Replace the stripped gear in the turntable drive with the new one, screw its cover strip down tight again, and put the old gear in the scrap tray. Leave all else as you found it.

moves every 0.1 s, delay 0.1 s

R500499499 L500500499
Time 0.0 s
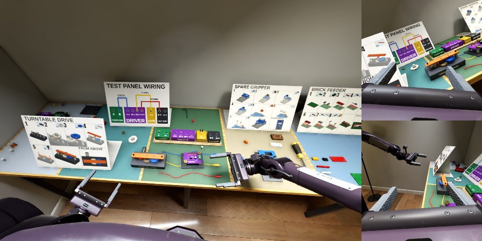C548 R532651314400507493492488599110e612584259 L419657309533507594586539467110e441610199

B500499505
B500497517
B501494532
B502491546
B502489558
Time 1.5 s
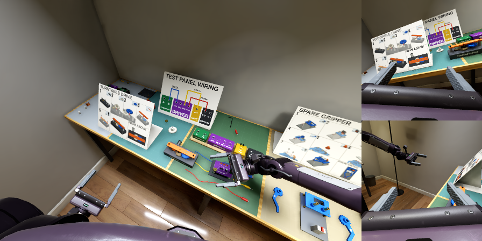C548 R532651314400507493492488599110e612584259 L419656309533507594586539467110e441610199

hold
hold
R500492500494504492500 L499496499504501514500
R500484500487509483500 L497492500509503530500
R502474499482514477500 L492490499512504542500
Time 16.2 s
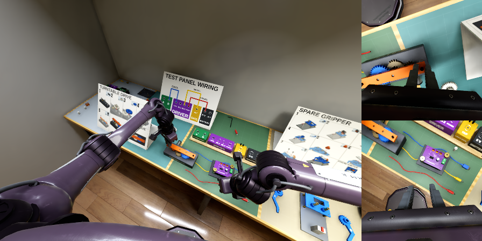C548 R544653302496593537599500512034e617570258 L481678364500600500437500577014e436599305

L500499499500541500500
L500499499500549499500
L500498499500551499500
L499499498500551500500
L499499498500551500500
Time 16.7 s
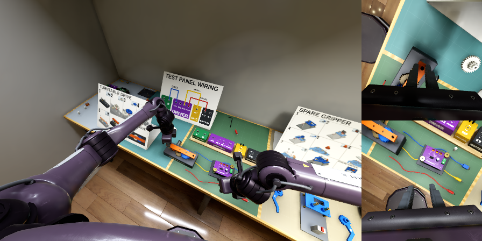C548 R544653302496593537599500512034e617570258 L481678364500600500513500599014e434596307

L500499498500551500500
L500498499501550499500
L499499499500550499500
L499499499500551500500
L500499499500551500500
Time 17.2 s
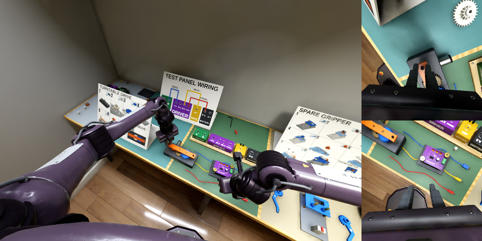C548 R544653302496593537599500512034e617570258 L481678364500600500589500545014e433592310

L499499499500551500500
L499499499500551499500
L500499499500551499500
L499499498501551500500e501495503
L499499499501547500500
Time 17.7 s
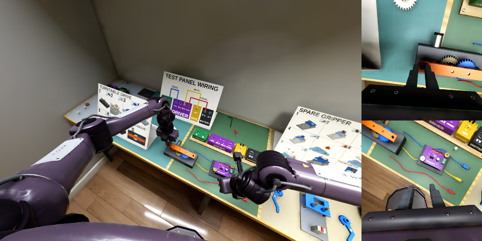C548 R544653302496593537599500512034e617570258 L481678364500600500587500450014e432587312

L499499499500529500500
L500498499
hold
L500499498500500500486
hold
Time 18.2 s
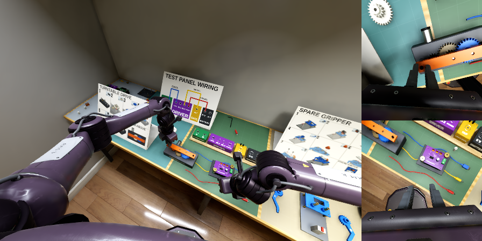C548 R544653302496593537599500512034e617570258 L481678364500600500564500423014e432585313

hold
hold
L500499498500496499500
L500499498500478500500
L500499498500459500500
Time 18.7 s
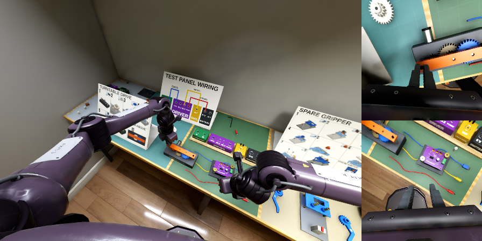C548 R544653302496593537599500512034e617570258 L481677364500600500569500428007e431585313

L499499498500451500500
L499499498500449500500
L499499499500449500500
L499499499500449500500
L499499499500449500500
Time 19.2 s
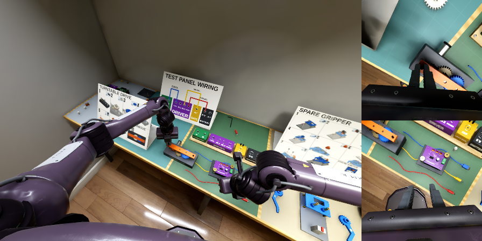C548 R544653302496593537599500512034e617570258 L481677363500600500599500514007e432590311

L499499499500449500500
L498499498500449500500
L498499498500449500500
L498499498500449500500
L498500498500449501500
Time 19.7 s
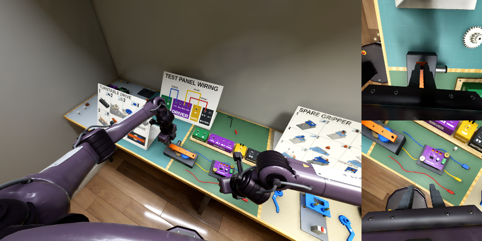C548 R544653302496593537599500512034e617570258 L481677363501600500543500590007e433594308

L498499498499450501500
L498499498499449500500
L498500498500449500500
L498500498500453500510
L498500497500471500507
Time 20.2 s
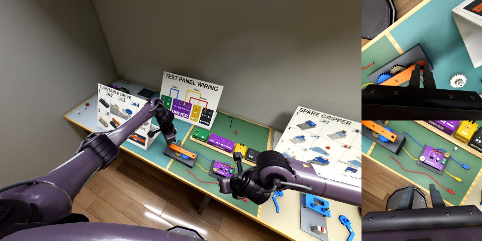C548 R543653302496593537599500512034e617570258 L481677364500600500450500587007e434598305

hold
hold
hold
L500499499500500500500
L500498499500504500500
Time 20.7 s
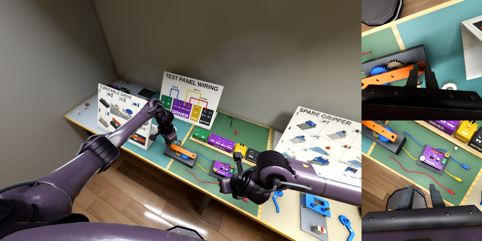C548 R544653302496593537599500512034e617570258 L480678363500600500436500577014e435600304

L500498499500522500500
L500499499500541500500
L500499499500549500500
L499499499500551500500
L499499499500551500500
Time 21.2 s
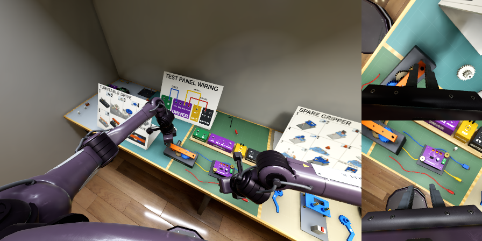C548 R544653302496593537599500512034e617570258 L481678364500600500493500600014e434597306

L500499499500551500500
L500499498500551500500
L500498499500551499500
L499499499500550499500
L499499499500550500500
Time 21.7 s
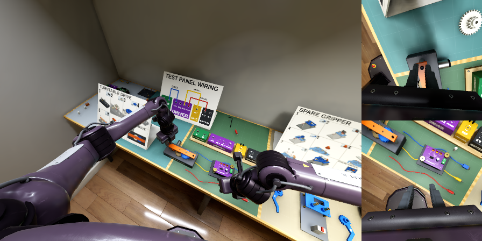C548 R544653302496593537599500512034e617570258 L481677364500600500579500561014e433592309

L499499498500551500500
L500499499500551499500
L500499499500551499500
L499499499501551500500e502495503
L499499498501551500500
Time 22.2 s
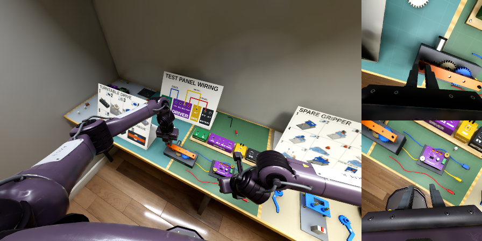C548 R544653302496593537599500512034e617570258 L481678364500600500595500468014e432588312

L499499498500547500500
L499499500500529500500
L500499499
hold
L499499498500500499486
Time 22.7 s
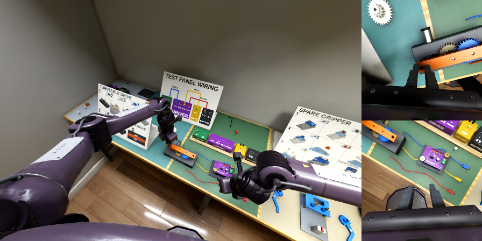C548 R544653302496593537599500512034e617570258 L481678364500600500564500423014e432585313

hold
hold
hold
hold
hold
L500499499500496500500
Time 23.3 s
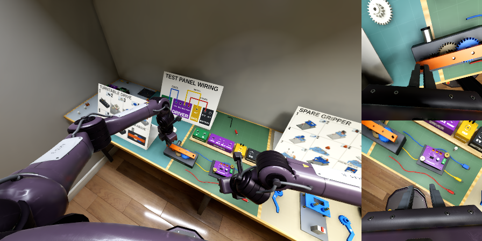C548 R544653302496593537599500512034e617570258 L480678363500600500564500423007e431586313

L500499499500478500500
L500499499500459500500
L500499499500451500500
L500499499500449500500
L500499499500449500500
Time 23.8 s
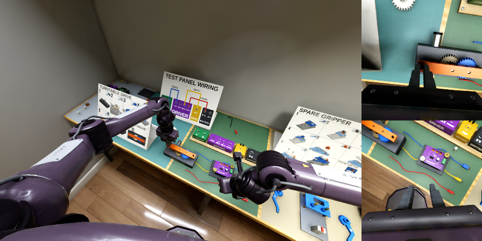C548 R544653302496593537599500512034e617570258 L481678363500600500594500465007e432588312

L499499499500449501500
L499499499500449501500
L499499499500449500500
L499499499500449500500
L498499499500449500500
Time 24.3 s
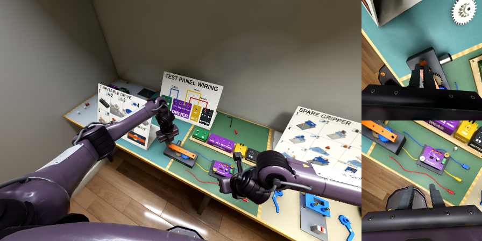C548 R544653302496593537599500512034e617570258 L481678363500600500581500559007e433592309

L498499499500449501500
L498499499500449501500
L498499499500449501500
L498499498500450500500
L498499498500450500500
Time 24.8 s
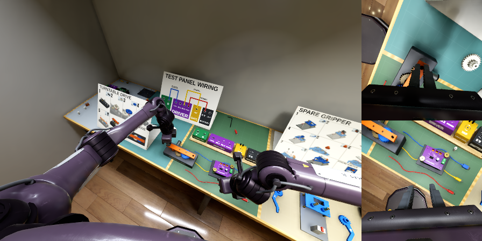C548 R543653302496593537599500512034e617570258 L481678364500600500495500600007e434596306

L498499498500453500510
L498499497500471501508
L498499497500490501500
hold
hold
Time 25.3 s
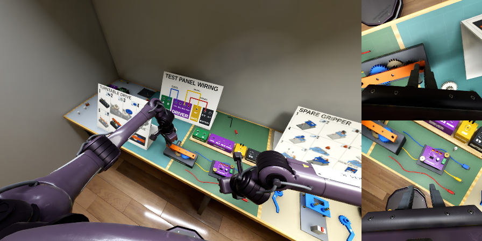C548 R543653302496593537599500512034e617570258 L480678363500600500436500576015e435600304

hold
hold
hold
hold
hold
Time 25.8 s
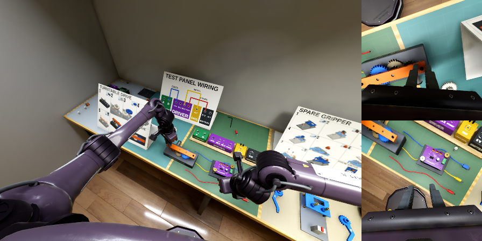C548 R544653302496593537599500512034e617570258 L481678364500600500436500577015e435599304

L500499499500522499500
L500499499500544499500
L499499499500550500500
L499499499500550500500
L499499499500551500500
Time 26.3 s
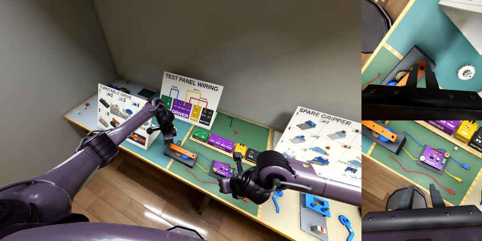C548 R544653302496593537599500512034e617570258 L481678364500600500493500600015e434597306

L499499498500551500500
L500499498500551500500
L500498499500551500500
L499499499500551499500
L499499499500551499500
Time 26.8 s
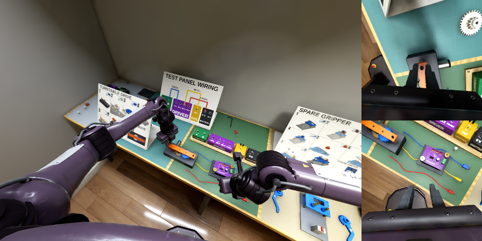C548 R544653302496593537599500512034e617570258 L481678364500600500579500561015e433592309

L499499498500551500500
L500498499501550500500
L500499499501550499500
L499499499500551499500
L499499499500551500500e504494504
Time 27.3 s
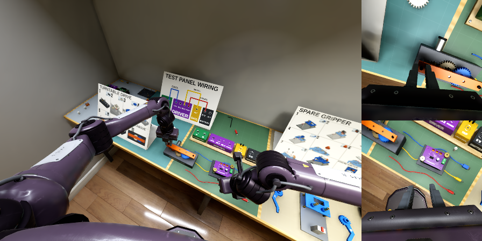C548 R544653302496593537599500512034e617570258 L481678363500600500595500469015e432588312

L500499499500547500500
L500500498500529500500
L499499499500510500500
hold
L499499498500500500485
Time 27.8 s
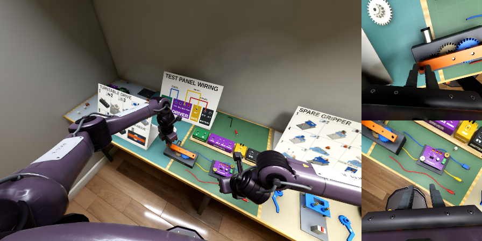C548 R544653302496593537599500512034e617570258 L481678364500600500564500423015e432585313

hold
hold
L500499499
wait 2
L500499499500496500500
L500499499500478500500
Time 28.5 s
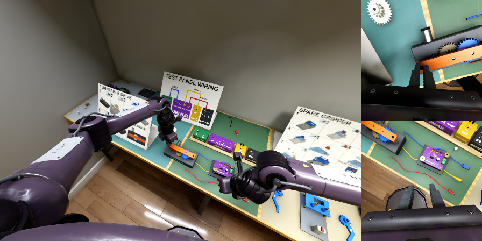C548 R544653302496593537599500512034e617570258 L481678364500600500564500423007e432585313

L500499499501459500500
L500499499501451500500
L500499499500449500500
L500499499500449500500
L500499499501449500500
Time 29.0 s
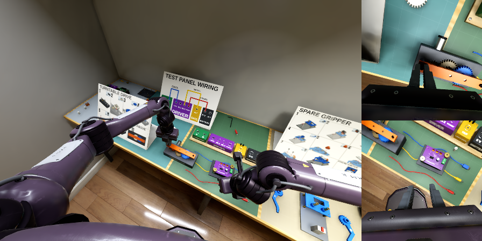C548 R544653302496593537599500512034e617570258 L481678364500600500599500485007e432589311

L500499499501449500500
L499499499500449500500
L499499499500449500500
L499499499500449500500
L499499499500449500500
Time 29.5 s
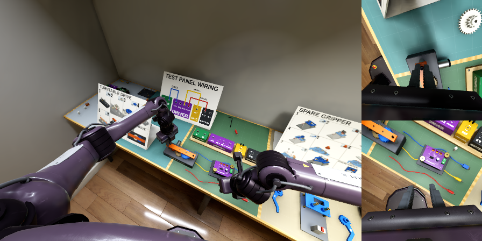C548 R544653302496593537599500512034e617570258 L481678364500600500568500574007e433593309

L499499499500450500500
L499499499500450500500
L499499499500449500500
L499499498500449500500
L499499498500453500510
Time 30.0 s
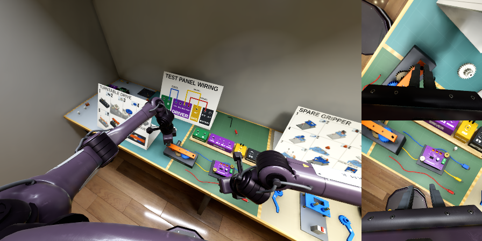C548 R544653302496593537599500512034e617570258 L481678364500600500476500597007e434597306

L499499498500471500508
hold
hold
L499499499500504500500
L500499499500522500500
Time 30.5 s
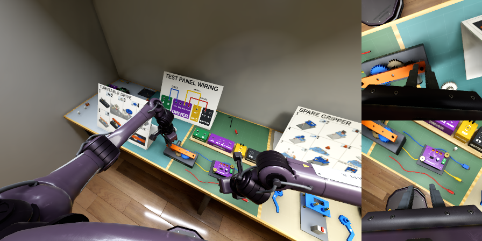C548 R544653302496593537599500512034e617570258 L481678364500600500436500577015e435599304

L500499499500541500500
L500499499500549500500
L500499499500551500500
L499499498500551500500
L499498498500551500500
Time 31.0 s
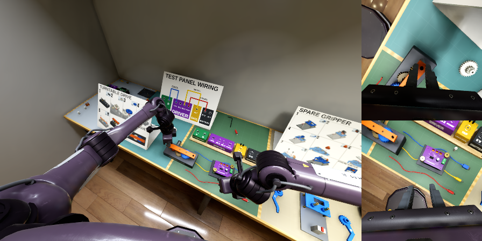C548 R544653302496593537599500512034e617570258 L481678364500600500503500600015e434596307

L500499498500551499500
L500499499500551499500
L499499499500551500500
L499498500501550500500
L499499499500550500500
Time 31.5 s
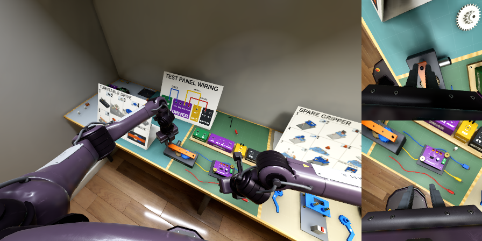C548 R544653302496593537599500512034e617570258 L481678364500600500585500553015e433591310

L499499498500551500500
L500499498500551499500
L500499499500551499500
L499499499500551500500e504494504
L499499499500547500500
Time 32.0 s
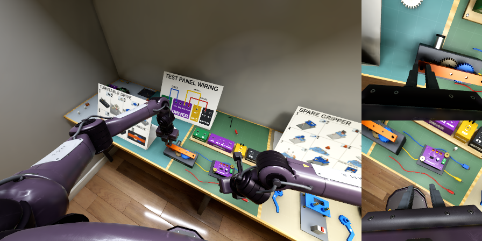C548 R544653302496593537599500512034e617570258 L481678363500600500591500459015e432587312

L500499498500529500500
hold
L499499499
L499499499500500499485
hold
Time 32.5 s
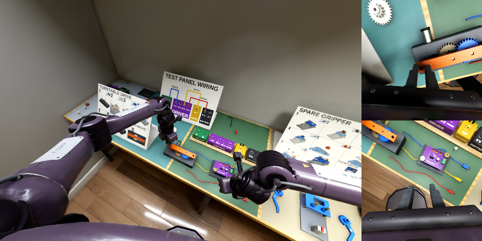C548 R544653302496593537599500512034e617570258 L481677364500600500564500423015e432585313

hold
hold
hold
hold
L499499498500496500500
L499499498500478501500
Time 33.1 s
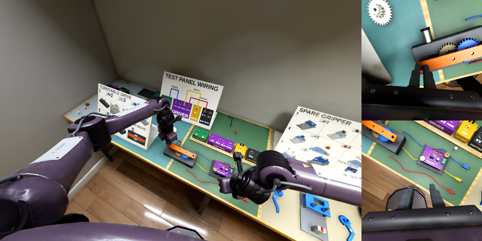C548 R544653302496593537599500512034e617570258 L481677364500600500564499423007e431585313

L500499498500459501500
L500499498500451500500
L500499498500449500500
L500499498500449500500
L499499498500449500500
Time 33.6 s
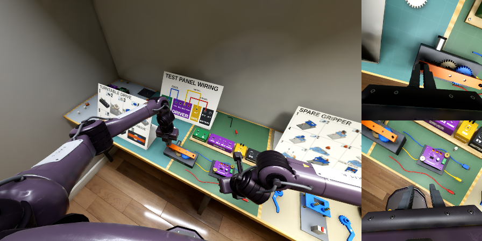C548 R544652302496593537599500512034e617570258 L481677363500600500599500485007e432589311

L500499498500449500500
L500499498500450500500
L500499498500449500500
L500499498500449500500
L500499498500450500500
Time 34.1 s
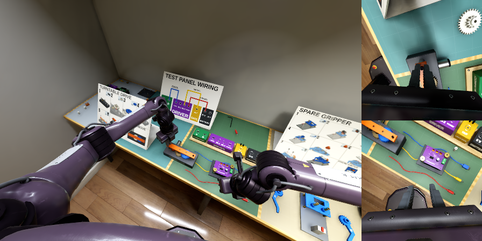C548 R544653302496593537599500512034e617570258 L481677363500600500567500574007e433593308

L499499498500449500500
L499499498500449500500
L499499498500449500500
L500499498500449500500
L500499498500453500510
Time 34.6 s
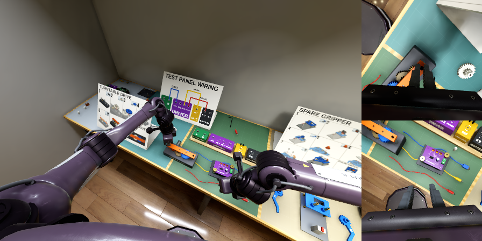C548 R544653302496593537599500512034e617570258 L481677363500600500476500597007e434597306

L500499498500471500508
hold
hold
L499499499
L499499500500500500500
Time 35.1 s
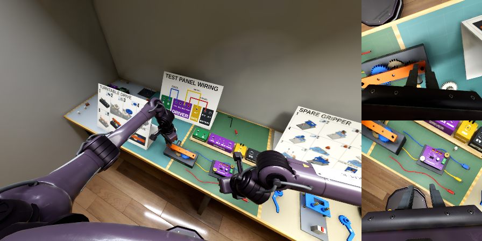C548 R544653302496593537599500512034e617570258 L481677363500600500436500577015e435599305

hold
hold
hold
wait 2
L499499498500522500500
L499499498500544500500
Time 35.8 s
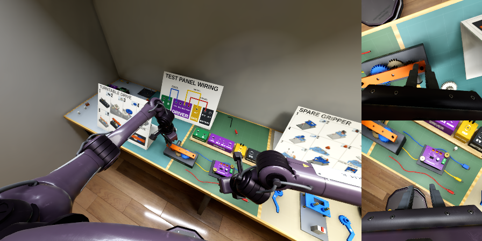C548 R544653302496593537599500512034e617570258 L481677364500600500440500580015e435599305

L500499499500550499500
L500499500500550499500
L499499499500551500500
L499499499500551500500
L500499498500551500500
